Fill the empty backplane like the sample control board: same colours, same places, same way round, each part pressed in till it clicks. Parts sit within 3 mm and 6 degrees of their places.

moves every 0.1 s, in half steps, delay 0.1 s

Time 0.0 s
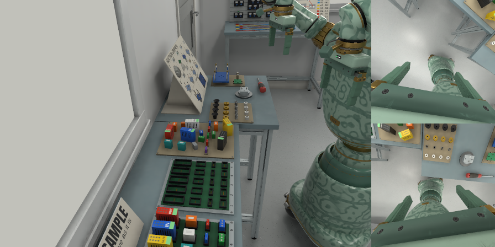C532 R585583511500600500482500598110e593542582 L604594427501600500481500598110e650548371

hold
B500501497
B501504490
B502509481
L500500500 B503513471
R501500498 L501500498 B505517462
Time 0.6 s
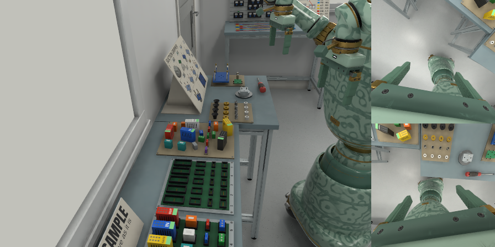C532 R586583512500600500486500599110e595542583 L601593428501600500485500599110e646548370

B506521453
B507524445
B508527439
B509530432
B510532427
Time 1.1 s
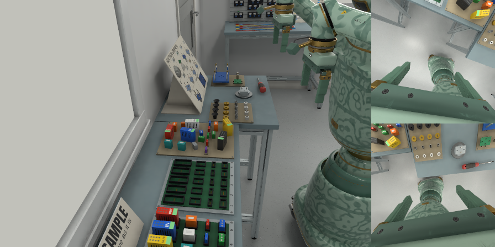C532 R589583520500600500506500600110e611542586 L587593434501600500506500600110e620548368

B510533425
B511534421
B511534421
B510535420
B510534423
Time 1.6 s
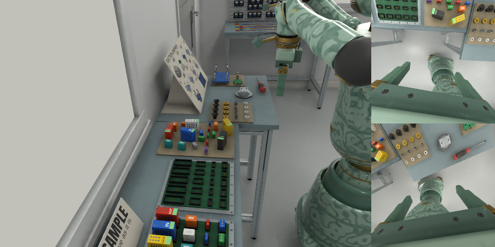C532 R595583529500600500535500594110e636542586 L568594447501600499535500594110e581548374

B510533424
B509530430
B509530433
B508527440
R501498498 B507523447
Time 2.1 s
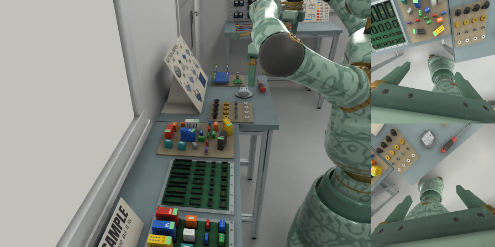C532 R603583535500600500559500581110e658542579 L555594463500600499559500581110e548548390

B506520455
B504516464
B503512473
B502507483
hold
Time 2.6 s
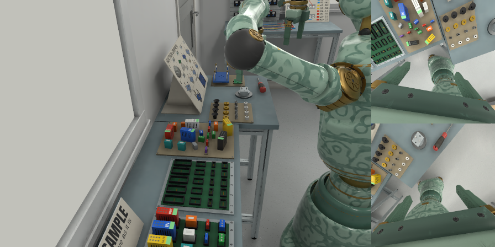C532 R608583537500600500570500571110e670542572 L550594473500600499570500572110e531548404

hold
hold
hold
hold
hold
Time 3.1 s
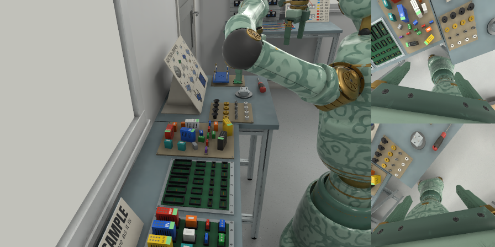C532 R608583537500600500570500571110e671542571 L550594474500600499570500571110e530548405

L479500505500510500460
L455504509502520501460
L440526512502524501460
L438554516500524500465
L452586511499524502500
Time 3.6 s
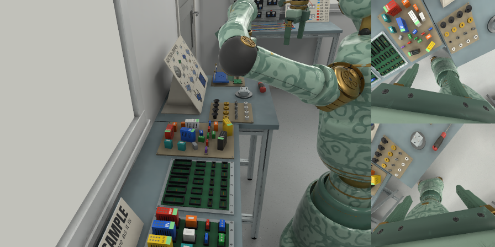C532 R608583537500600500570500571110e671542571 L540598476501600500580500560070e528553405

L472608506499524502500
L486616502502524501500
L492616503502524501500
L496606500501524503500
L498590499502524501500
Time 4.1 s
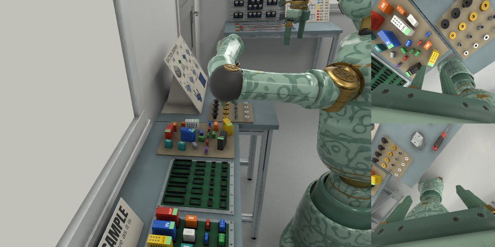C532 R608583537500600500570500571110e671542571 L534627478500600499591500541035e522570406

L503570499502524501500
L503548499502520501500
L502526501500512500500
L500508500500504500500
hold
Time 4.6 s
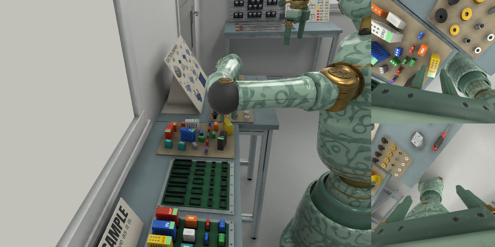C532 R608583537500600500570500571110e671542571 L534641478500600499597500525035e521579407

hold
hold
L502514501
L501528503500502500500
L502532501
L502528501
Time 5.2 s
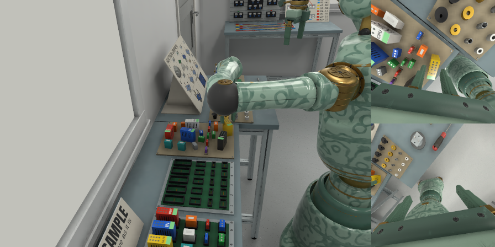C532 R608583537500600500570500571110e671542571 L534645478500600500597500524035e520581407

L501520498
L500508500502500501465
hold
hold
hold
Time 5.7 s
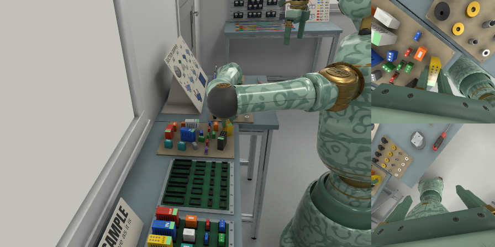C532 R608583537500600500570500571110e671542571 L534649478500600500597500524021e520583407

L501494498
L501474498500496500500
L498450495500490500500
L487428478500480500500
L472418454500468500500
L453432429498462499500
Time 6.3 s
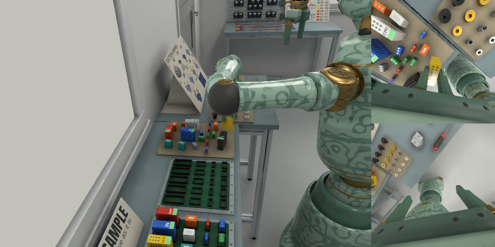C532 R608583537500600500570500571110e671542571 L532639476500600500595500532021e521579404

L438456410498462499500
L430478399498462499500
L428490394498462499500
L428496394498462499500
L428500396499460502500
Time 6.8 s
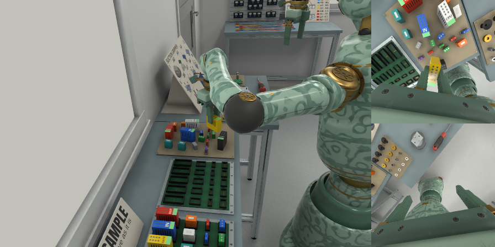C532 R608583537500600500570500571110e671542571 L516628452501600501578499563021e530580381

L428502394499460502500
L428504394497460501500
L428512394497460501500
L432524400497462501500
L443540415499462502500
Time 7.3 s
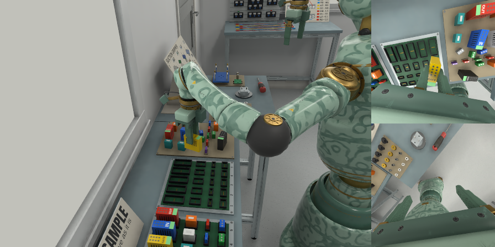C532 R608583537500600500570500571110e671542571 L496629425501600500549499587021e540585367

L457552435499462502500
L474552460499464502500
L489542483499468502500
L496524494499480502500
L501508498e503506499
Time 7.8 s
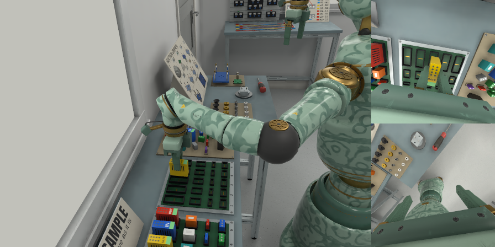C532 R608583537500600500570500571110e671542571 L486642410500600500518500598021e543586364

Le502506501
hold
hold
L501500498
hold
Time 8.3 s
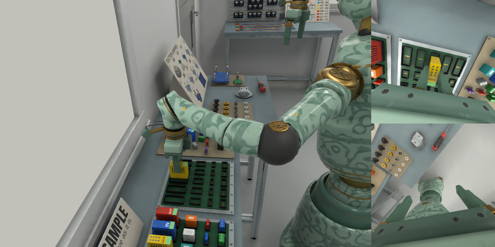C532 R608583537500600500570500571110e671542571 L486643410500600500515500599021e543587364

hold
L498506499
L496512500
L496510503
L499506502
L500506500501502498500
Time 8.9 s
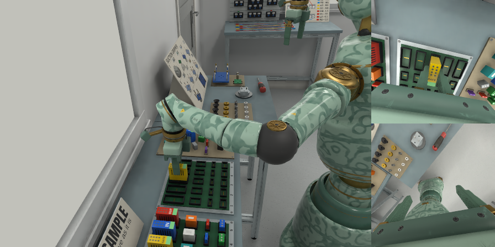C532 R608583537500600500570500571110e671542571 L485645410500600500515500599021e543587365

L501508498
L502506501500498500500
L503504499499494502500
hold
L501506498501502498500
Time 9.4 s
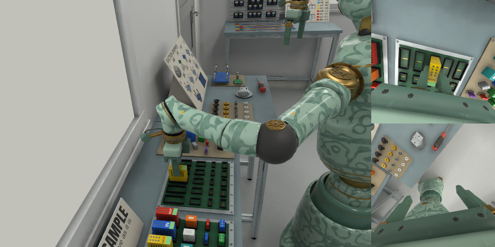C532 R608583537500600500570500571110e671542571 L485647410500600500514500599021e542587365

L501518498
L501528498
L501526498
hold
hold
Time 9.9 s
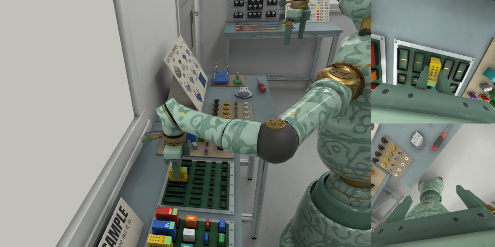C532 R609583537499600500570500571110e671542571 L485648410500600500514500599021e542587365

L501506498500500500500
L503496499
L503494499
hold
hold
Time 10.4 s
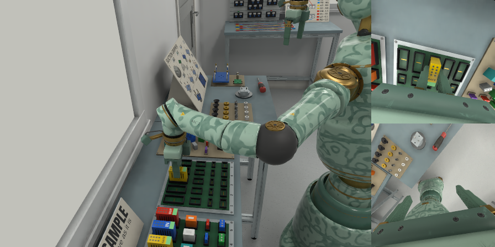C532 R608583537500600500570500571110e671542571 L485648410500600500514500599021e543587365

hold
L502494501500500500510
L502494501500500500509
L500492500
L500478500
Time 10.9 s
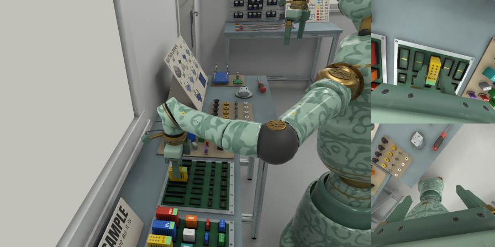C532 R608583537500600500570500571110e671542571 L485648410500600500514500599030e543587365

L503458504
L506446528500504500500
L508444558500508500500
L511462589498510499500
L512482607499512497500e452478554
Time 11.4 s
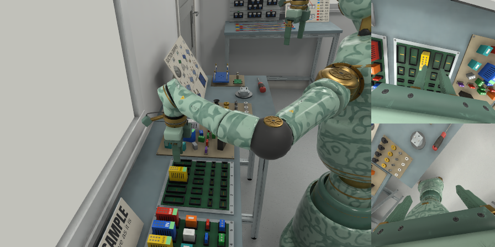C532 R608583537500600500570500571110e671542571 L487636419499600501518500598030e540586367

L516494614501514498500e453474561
L516496614502512501500e455472567
L517502616500512500500
L514508613500512500500
L513518601502512501500
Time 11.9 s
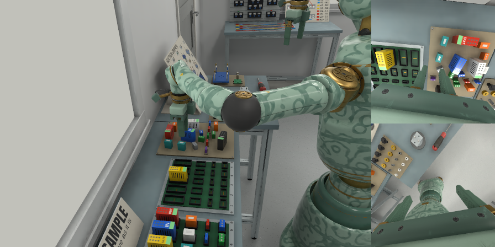C532 R608583537500600500570500571110e671542571 L491635451500600499530501595030e528579385

L512524582502512501500
L508528554502512501500
L505530530502512501500
L501518512
L501506503
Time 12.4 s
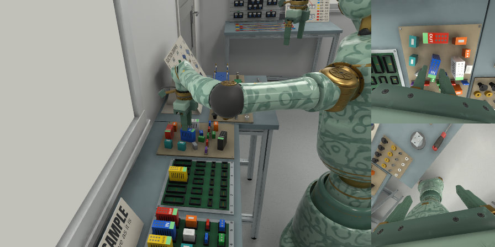C532 R608583537500600500570500571110e671542571 L493642467500600499540500592030e522579400

hold
hold
hold
L503504499
L504512500
L503524499
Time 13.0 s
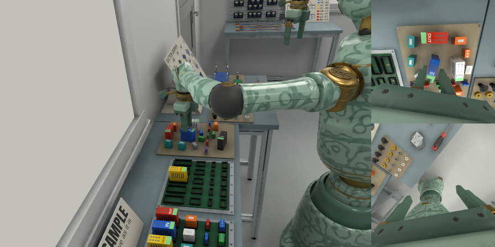C532 R608583537500600500570500571110e671542571 L493643467500600500540500592030e522579401

L501532498
L501524498
L500510500500500500470
hold
hold
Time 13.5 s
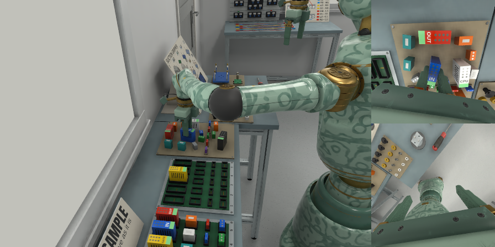C532 R608583537500600500570500571110e671542571 L493649467500600500540500592021e522582401

hold
L503496499
L503478499
L499456493500496500500
L495444461501492498500
L492446428501488498500
L488462400500486500500
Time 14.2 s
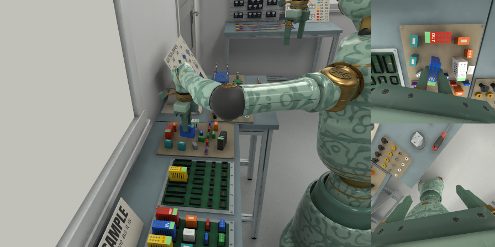C532 R608583538500600500570500571110e671542571 L493641464500600500537500593021e523579397

L485482384500488500500
L484496382498488499500
L485504384498486499500
L487516397498486499500
L491526412498486499500
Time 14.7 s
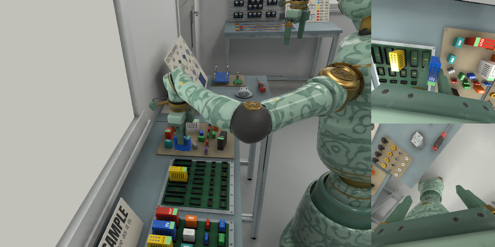C532 R608583537500600500570500571110e671542571 L489636434500600501525499597021e533583376

L492530442499486502500
L495530470499488502500
L500520487
L502506496500498500500
hold
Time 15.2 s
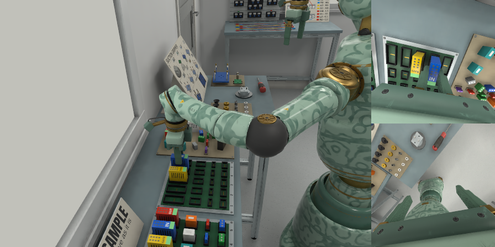C532 R608583537500600500570500571110e671542571 L487644420500600500515500599021e539586369

L500498500
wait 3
L500504500
L500510500
L500512500500502500500
L502510501
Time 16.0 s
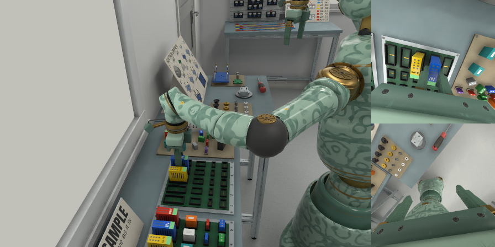C532 R608583537500600500570500571110e671542571 L487645420500600500515500599021e539586369

L502506501500498500500
L501504498500494500500
L501504498500498500500
L501506498500502500500
L500518500
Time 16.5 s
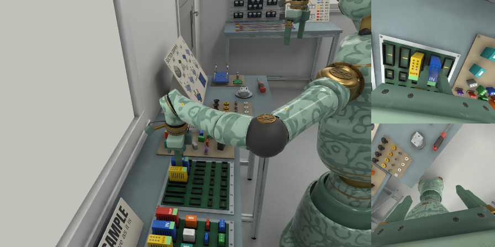C532 R608583537500600500570500571110e671542571 L487646421500600500514500599021e538586369

L500530500
L499528497
hold
hold
hold
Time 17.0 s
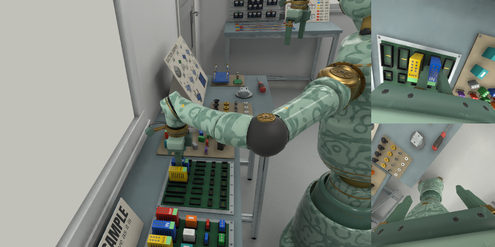C532 R609583537499600500570500571110e671542571 L487648421500600500514500599021e538586369

L501508498
L501498498500500500500
L502494501
hold
hold
hold
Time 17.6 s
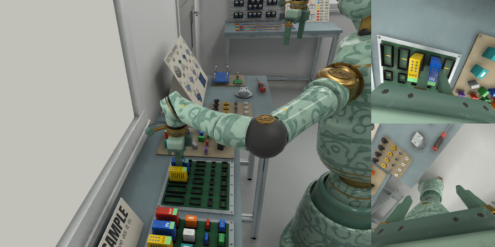C532 R608583537500600500570500571110e671542571 L487648421500600500514500599021e538586369

L501494498500500500510
L501494498500500500508
hold
hold
L500498500
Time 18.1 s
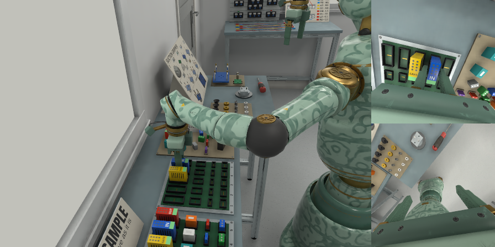C532 R608583537500600500570500571110e671542571 L487647420500600500514500599029e539586369

L502482501
L503464504
L503452517500504500500
L501448538500508500500
L501464568500510500500
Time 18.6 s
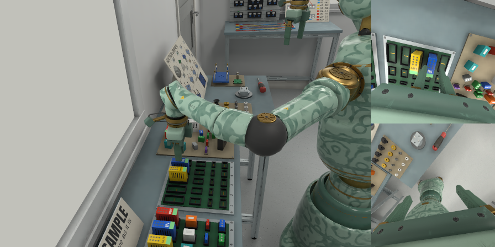C532 R608583537500600500570500571110e671542571 L487639423500600500516500599029e538585370

L500484592500512500500e457478557
L501502599500512500500e457478566
L502516593500512500500e460482569
L502534575500514500500
L500544552500514500500
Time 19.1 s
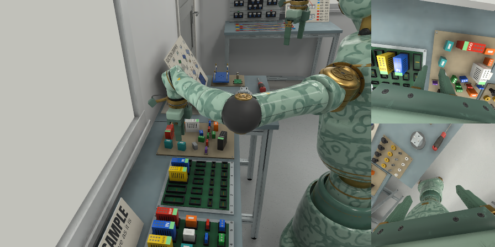C532 R608583537500600500570500571110e671542571 L487638447500600500527500596029e528580385

L501544525502514501500
L502536510502512501500
L501520503502508501500
hold
L501500498
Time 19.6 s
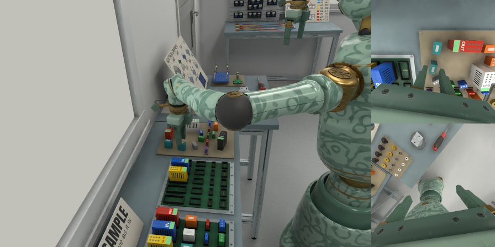C532 R608583537500600500570500571110e671542571 L487647453500600500537500593029e525582391

hold
hold
hold
L503510499500498500500
L503520499500496500500
L501522498500496500500
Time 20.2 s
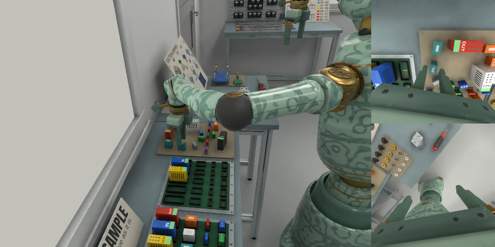C532 R608583537500600500570500571110e671542571 L487648453500600500536500593029e525582391

L501518498
L503512499
L501506498500500500471
L500502500
hold
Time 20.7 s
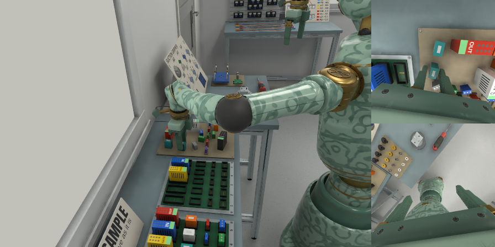C532 R608583537500600500570500571110e671542571 L488653452500600500535500594026e525584391

hold
L500496500
L501478498500498500500
L503456495500496500500
L505436482500494500500
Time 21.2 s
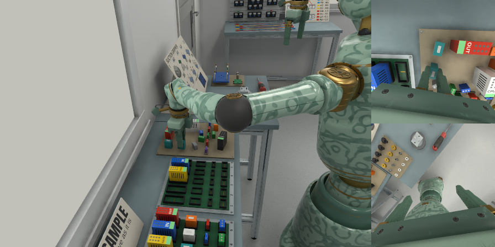C532 R608583537500600500570500571110e671542571 L488650452500600500534500594017e525583391

L509422464500492500500
L516434434499492497500
L520454409499494497500
L523478397498494499500
L524492391498492499500
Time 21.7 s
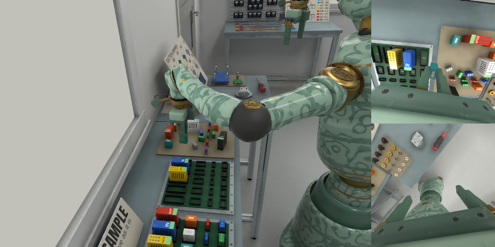C532 R608583537500600500570500571110e671542571 L491634436500600501528499596017e532582378

L525498389498492499500
L527502390498492499500
L526514392498492499500e569534443
L523528397498492499500e568536451
L518544421498494499500e557532464
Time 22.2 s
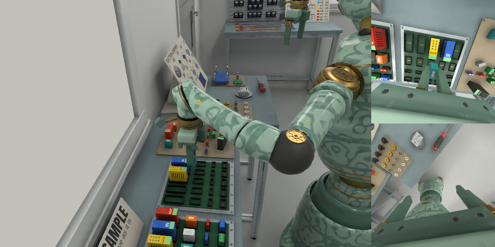C532 R608583537500600500570500571110e671542571 L497635407500600500521500598017e549590359

L513556448500494500500e538522479
L506552474500492500500e521518490
L504540488500494500500
L502520496500496500500
L501506498
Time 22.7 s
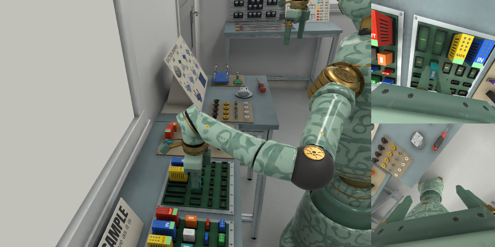C532 R608583537500600500570500571110e671542571 L500648397500600500515500599017e558596354

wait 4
L502498501
hold
hold
L500498500
hold
hold
L502504501
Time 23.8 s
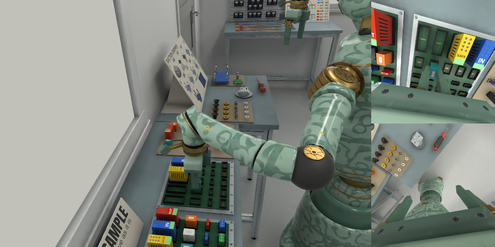C532 R608583537500600500570500571110e671542571 L500648397500600500514500599017e558596354

L502510501
L500512500500504500500
L500510500500508500500
L502506501500498500500
L500504500500488500500
